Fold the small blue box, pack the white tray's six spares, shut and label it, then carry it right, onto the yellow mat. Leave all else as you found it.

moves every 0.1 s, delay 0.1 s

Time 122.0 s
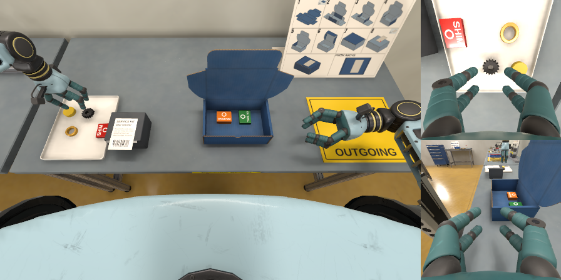C566 R575621313406534500500500600032t519476631i519524631m481524631r481476631e615588238 L380630345500600500400500500043t519530631i519470631m481470631r481530631e380551272 E500566

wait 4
L501499498
hold
L501499499
hold
hold
L501515498
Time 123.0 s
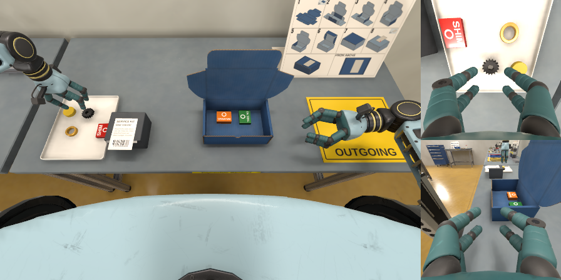C566 R575621313406534500500500600032t519476631i519524631m481524631r481476631e615588238 L380630345500600500400500500043t519530631i519470631m481470631r481530631e380551272 E500566

L501530497
L501539497
L501537498
L500529499
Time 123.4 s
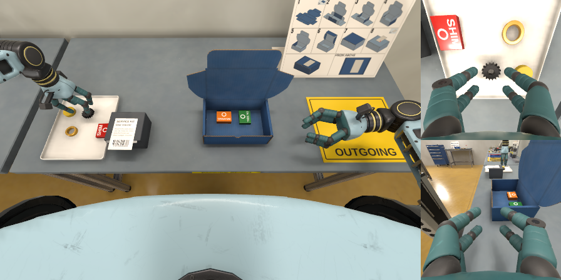C566 R575621313406534500500500600032t519476631i519524631m481524631r481476631e615588238 L381638345500600500400500500043t519530631i519470631m481470631r481530631e381554274 E500566

L500520499t500494500i500506500m500507500r500494500
Lt500488500i500512500m500513500r500488500
L500504498t500488500i500512500r500488500
Lt500497499i500505498m500506498r500495498
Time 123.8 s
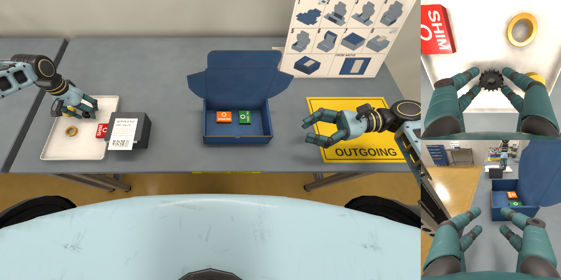C566 R575621313406534500500500600032t519476631i519524631m481524631r481476631e615588238 L381646345500600500400500500032t519524631i519475631m481476631r481525631e383557276 E500566

Lt500496498i500510496m500510496r500490496
Lt500492496i500517493m500517493r500483493
L500496499t500491497r500483494
L505473499t500489496i500516494m500517494r500483494
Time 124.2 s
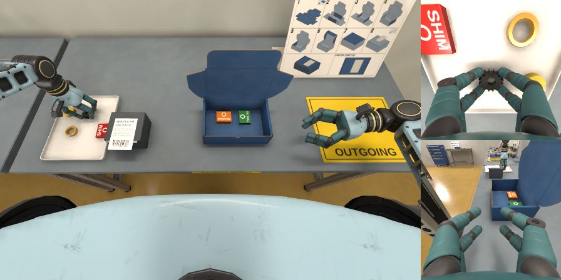C566 R575621313406534500500500600032t519476631i519524631m481524631r481476631e615588238 L381646345500600500400500500022t519519630i519481630m481482630r481519630e382557276 E500566

L513448498500499500500
L532439495e490477486
L553443491t499490497
L570457489
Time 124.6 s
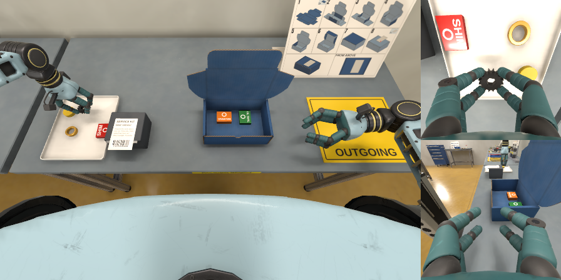C566 R575621313406534500500500600032t519476631i519524631m481524631r481476631e615588238 L385634344500600501400500499020t519518630i519482630m481482630r481519630e380552272 E500566

L579470489
L583483488
L585491488e513496525
L587496487e519496531
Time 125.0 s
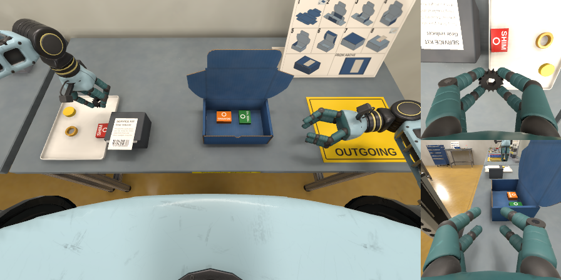C566 R575621313406534500500500600032t519476631i519524631m481524631r481476631e615588238 L409622341499600501400499499020t519518630i519482630m481482630r481518630e380549273 E500566

L587498487e525497536
L587500487e530499539
L587500487e536500542
L587502487
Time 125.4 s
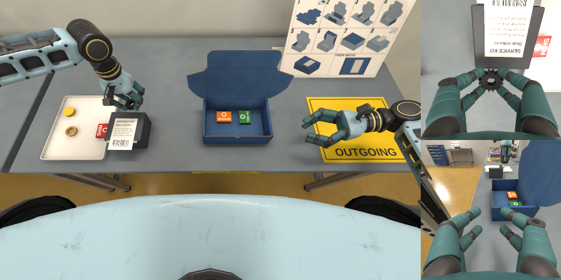C566 R575621313406534500500500600032t519476631i519524631m481524631r481476631e615588238 L438622338499600500400499499020t519518630i519482630m481482630r481518630e387548284 E500566

L587504487
L587505486
L588504486e560505536
L587503485
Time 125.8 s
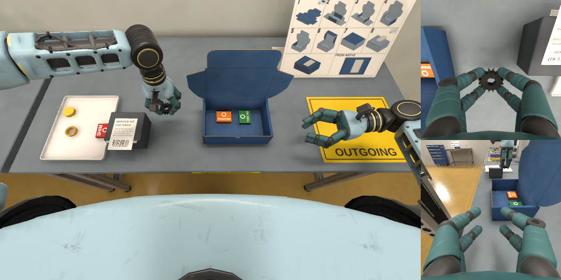C566 R575621313406534500500500600032t519476631i519524631m481524631r481476631e615588238 L467623334499600500400499499020t519518630i519482630m481482630r481518630e403549298 E500566

L587502485
L587501484
L587501483e577507513
L586501482
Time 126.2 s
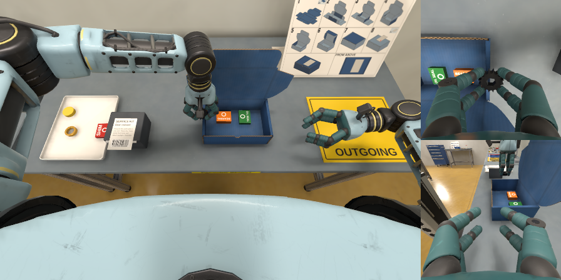C566 R575620313406534500500500600032t519476631i519524631m481524631r481476631e614588238 L496624330499600500400499499020t519518630i519482630m481482630r481518630e425551307 E500566

L583500482
L571499483
L556499486
L534499490
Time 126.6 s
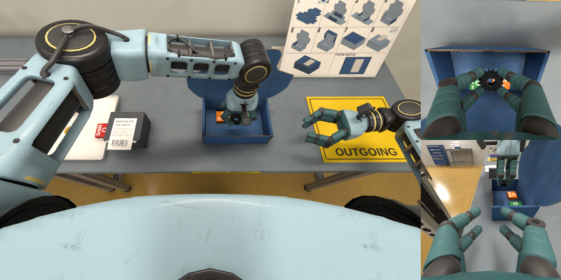C566 R575620313406534500500500600032t519476631i519524631m481524631r481476631e614588238 L523624325499600499400499499020t519518630i519482630m481482630r481518630e451554308 E500566

hold
hold
L500499499
hold
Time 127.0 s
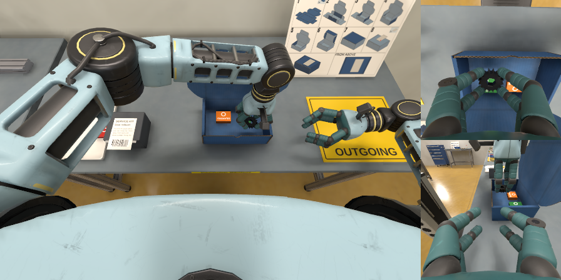C566 R574620313406534500500500600032t519476631i519524631m481524631r481476631e614588238 L532624323499600500400499499020t519518630i519482630m481482630r481518630e459555306 E500566

hold
L499520499
L498540499e507518495
L498551499e509523493
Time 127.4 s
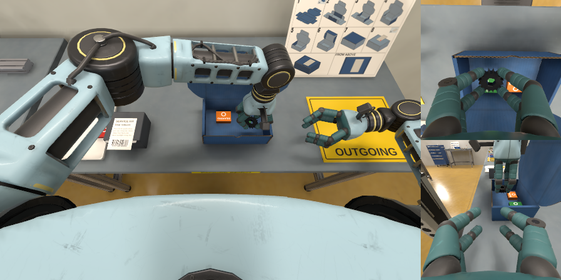C566 R574620313406534500500500600032t519476631i519524631m481524631r481476631e614588238 L532626323500600500400500499020t519518630i519482630m481482630r481518630e459556306 E500566

L498548499
L498537499
L498526499t500492498i500512497m500513496r500488496
L499514498t500497499i500504499m500504499r500496499
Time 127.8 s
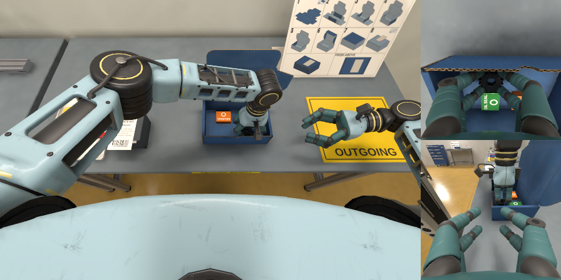C566 R574621313406534500500500600032t519476631i519524631m481524631r481476631e614588238 L532642323500600500400500499020t519518630i519482630m481482630r481518630e461564304 E500566

Lt500501500i500499500m500499500r500501500
L499501499t500504500i500497500m500497500r500503500
Lt500505500i500495500m500495500r500505500
Lt499508500i500492500m500491500r500508500
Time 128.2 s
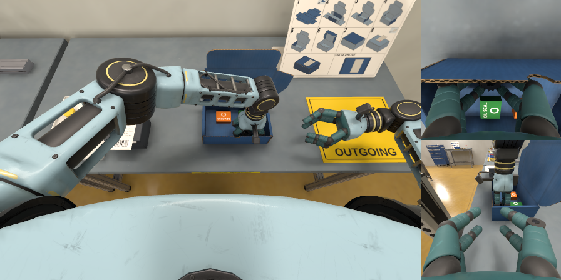C566 R574621313406534500500500600032t519476631i519524631m481524631r481476631e614588238 L532646323500600500400500499024t519520630i519480630m481480631r481520630e462566303 E500566

Lt499508501i500491500m500490500r500508501
Lt500504501i500492501m500491500r500505501
L499494499t500500501i500499500m500499500r500500501
L499470499t500495499i500508499m500509499r500492499
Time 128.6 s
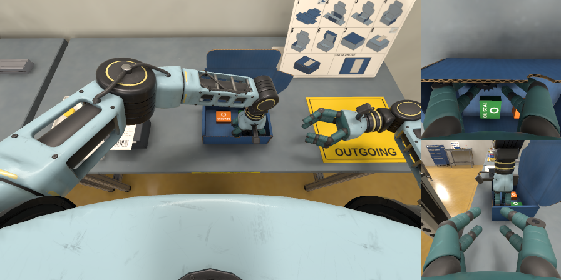C566 R574621313406534500500500600032t519476631i519524631m481524631r481476631e614588238 L532646323500600500400500499042t519529631i519471631m481470631r481528631e462566303 E500566

L495445501t500490498i500517497m500518497r500485497
L479437512t500487496i500521494m500522494r500480494e474465514
L458445522t500504501i500495501m500495501r500506501
L436464520t500508502
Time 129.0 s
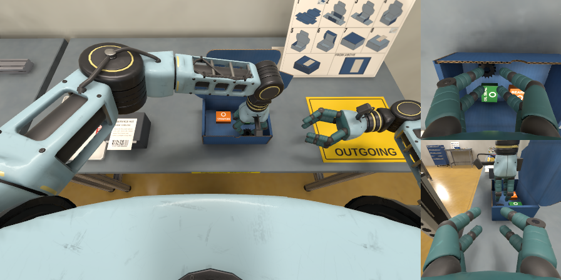C566 R574621313406534500500500600032t519476631i519524631m481524631r481476631e614588238 L530632324500600500400500499018t519519629i519484628m481485628r481515628e457559306 E500566

L421480511r500513503
L413491502e419487498
L410496498
L410497496
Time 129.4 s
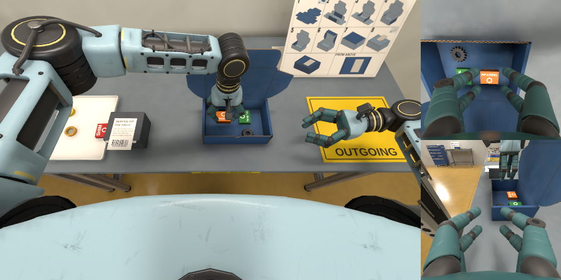C566 R575620313406534500500500600032t519476631i519524631m481524631r481476631e614588238 L507623329501600501400501499037t519526631i519474631m481474631r481526631e434552309 E500566

L410498496
L410498496e427493466
L410497496e432491460
L410497495
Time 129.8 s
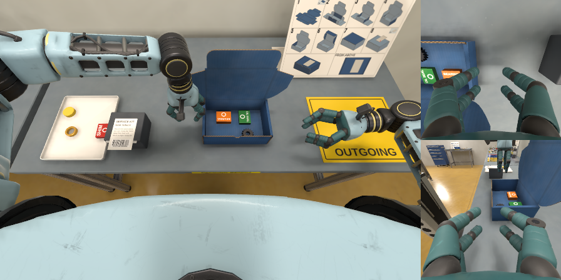C566 R575621313406534500500500600032t519476631i519524631m481524631r481476631e614588238 L478622328501600501400501499037t519527631i519473631m481473631r481526631e408550301 E500566

L410498495
L410499495
L410500495
L410500496
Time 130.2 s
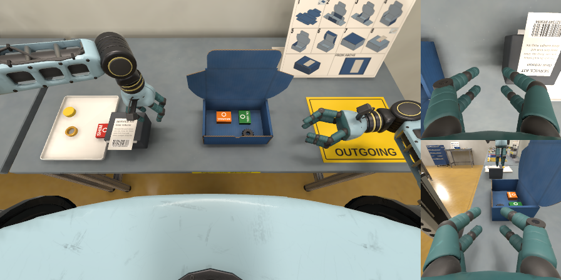C566 R575621313406534500500500600032t519476631i519524631m481524631r481476631e615588238 L448621328501600501400501499038t519527631i519473631m481473631r481526631e387548284 E500566

L410500495
L410501495
L410502495
L411506496
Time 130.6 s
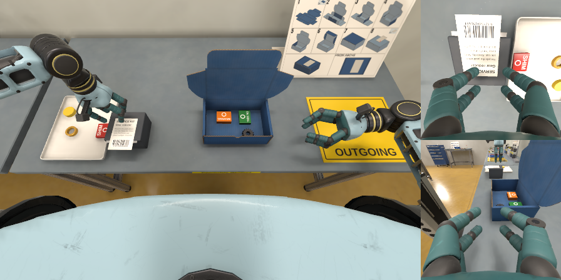C566 R575621313406534500500500600032t519476631i519524631m481524631r481476631e615588238 L419621327501600500400501499038t519527631i519473631m481473631r481526631e376549265 E500566

L414511496
L422515496
L431516496
L443515496
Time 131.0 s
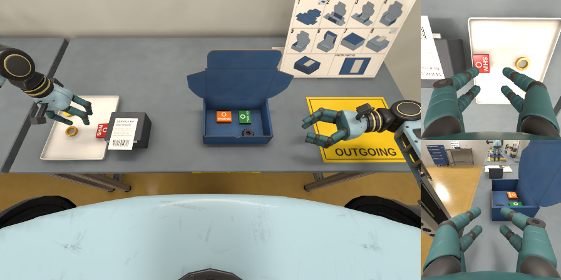C566 R575621313406534500500500600032t519476631i519524631m481524631r481476631e615588239 L390625326501600500400501499038t519527631i519473631m481473631r481526631e373550254 E500566

L454513496
L467509497
L478506498
hold
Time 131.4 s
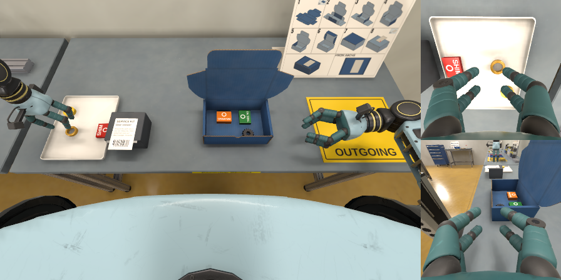C566 R575621313406534500500500600032t519476631i519524631m481524631r481476631e615588239 L374629325501600500400501499038t519527631i519473631m481473631r481526631e373551252 E500566

L495501499
hold
hold
hold
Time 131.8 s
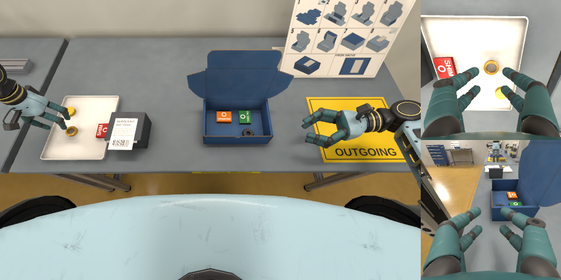C566 R575621313406534500500500600032t519476631i519524631m481524631r481476631e615588239 L371630325500600500400500499038t519527631i519473631m481473631r481526631e373551252 E500566

L500515499
L499530500500501500500
L499539500
L500538499
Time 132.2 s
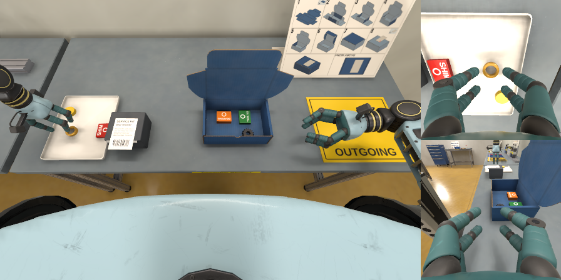C566 R575621313406534500500500600032t519476631i519524631m481524631r481476631e615588239 L371636325500600500400500500038t519527631i519473631m481473631r481526631e374551254 E500566

L500529499
L500520499t500495500i500505500m500505500r500494500
L500510499t500489500i500511500m500511500r500488500
Lt500489500i500511500m500512500
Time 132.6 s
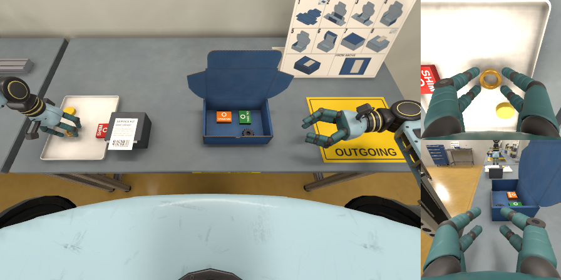C566 R575621313406534500500500600032t519476631i519524631m481524631r481476631e615588238 L370646325500600500400500500032t519524631i519475631m481476631r481524631e375554258 E500566

Lt500499500i500502500m500502500r500497500
Lt500497498i500507497m500508497r500492497
Lt500491496i500514494m500515494r500485494
L501497499t500488495i500517493m500518492r500481492
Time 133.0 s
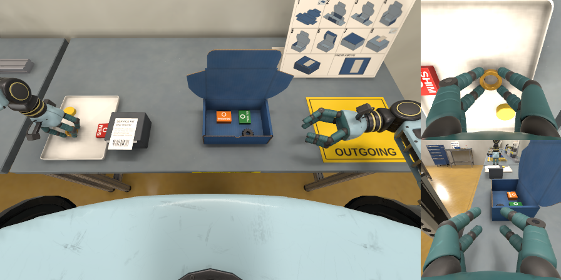C566 R575621313406534500500500600032t519476631i519524631m481524631r481476631e615588239 L370646325500600500400500500020t519518630i519482630m481481631r481518631e375554258 E500566

L506474499t500490496m500517493
L515449499
L536441498
L557447498t499491497
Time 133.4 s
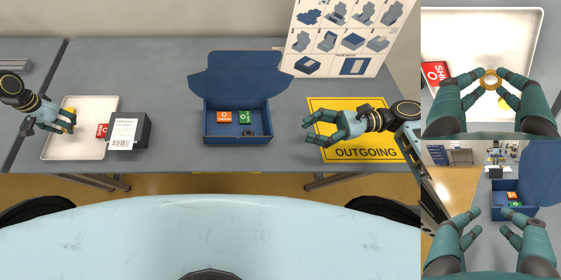C566 R575621313406534500500501600032t519476631i519524631m481524631r481476631e615588238 L374637325500600500400500500018t519516629i519483630m481483630r481517630e374552255 E500566

L573460498
L581470499
L585481498
L587488498e508499533
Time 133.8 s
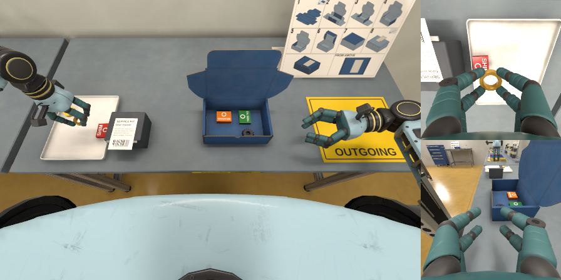C566 R575621313406534500500500600032t519476631i519524631m481524631r481476631e615588239 L397624325499600501400499500018t519516629i519483630m481483630r481517630e373550254 E500566

L588494497e512499541
L589497497e518499549
L589499497
L589499497
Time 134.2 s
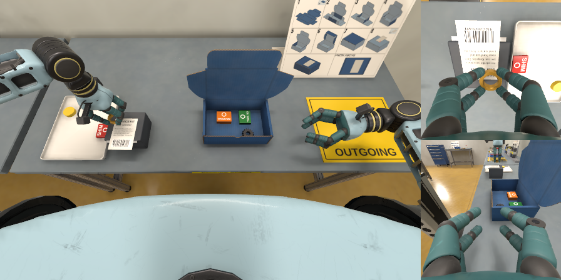C566 R575621313406534500500500600032t519476631i519524631m481524631r481476631e615588239 L426622325499600500400499500018t519516629i519483630m481483630r481517630e377550266 E500566

L589500497
L589501497
L589503497e555505557
L589504497
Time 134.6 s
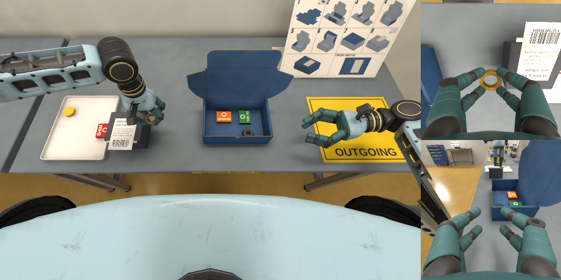C566 R575621313406534500500500600032t519476631i519524631m481524631r481476631e615588238 L456622325499600500400499500018t519516629i519483630m481483630r481517630e389552285 E500566

L589505496
L590504496
L589503495
L587502494e579508524
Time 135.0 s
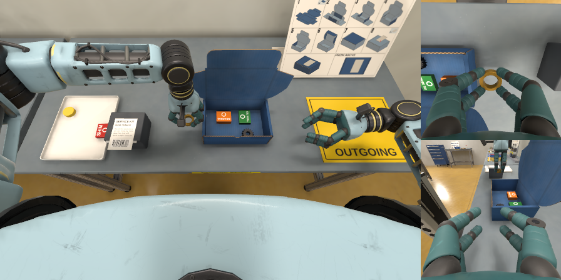C566 R575621313406534500500500600032t519476631i519524631m481524631r481476631e615588238 L485624324499600499400499500018t519516629i519483630m481483630r481517630e410555302 E500566

L574501494e568505515
L558500495
L535499496
hold
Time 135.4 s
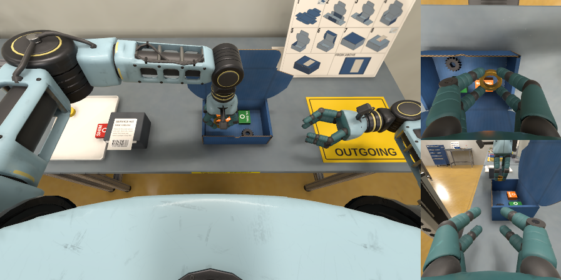C566 R575621313406534500500500600032t519476631i519524631m481524631r481476631e614588238 L509625323499600499400499500018t519516629i519483630m481483630r481517630e433557308 E500566

hold
hold
hold
hold
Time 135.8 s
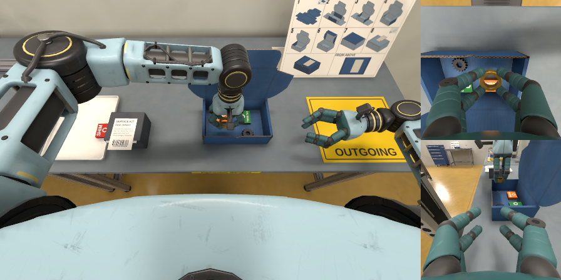C566 R575621313406534500500500600032t519476631i519524631m481524631r481476631e614588238 L512624323500600500400500500018t519516629i519483630m481483630r481517630e437557309 E500566

L500520499
L501540499
L500551499
L499549499
